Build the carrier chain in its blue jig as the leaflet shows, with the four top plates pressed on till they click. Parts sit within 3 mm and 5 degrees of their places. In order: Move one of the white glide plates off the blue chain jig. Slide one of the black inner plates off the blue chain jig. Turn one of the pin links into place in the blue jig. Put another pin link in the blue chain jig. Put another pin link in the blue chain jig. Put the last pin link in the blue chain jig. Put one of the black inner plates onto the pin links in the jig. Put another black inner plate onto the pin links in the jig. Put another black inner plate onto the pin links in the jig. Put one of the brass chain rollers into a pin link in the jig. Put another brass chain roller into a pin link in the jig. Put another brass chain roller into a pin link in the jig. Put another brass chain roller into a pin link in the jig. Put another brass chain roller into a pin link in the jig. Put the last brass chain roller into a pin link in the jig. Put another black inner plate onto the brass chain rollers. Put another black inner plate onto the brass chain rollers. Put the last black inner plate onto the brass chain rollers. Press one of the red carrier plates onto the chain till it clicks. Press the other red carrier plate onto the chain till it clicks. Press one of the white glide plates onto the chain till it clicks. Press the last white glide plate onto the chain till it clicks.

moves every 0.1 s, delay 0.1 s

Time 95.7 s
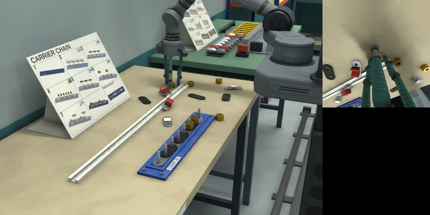C523 R515651679500600500526500596046e555540660

R500500500500500500460
R500500500500500500460
hold
hold
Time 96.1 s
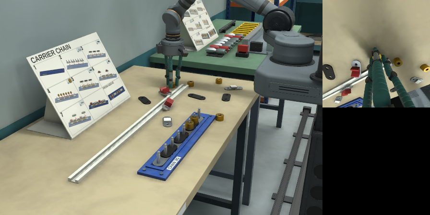C523 R515651679500600500526500596030e555540660

hold
hold
R500498499
R500488495500499500500
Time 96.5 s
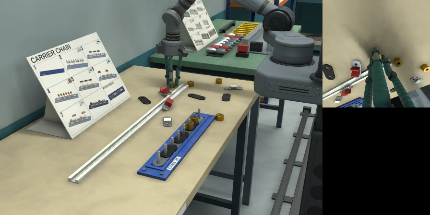C523 R515651679500600500526500596029e555539660

R500477487500498500500
R502473472500497500500
R503476456500496500500
R503481449500495499500
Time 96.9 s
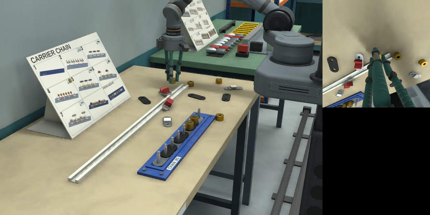C523 R515642671499600501523500597029e559530652

R503485446499496499500
R503489446499496499500
R503490446499496499500
R503491445499496499500e504493472
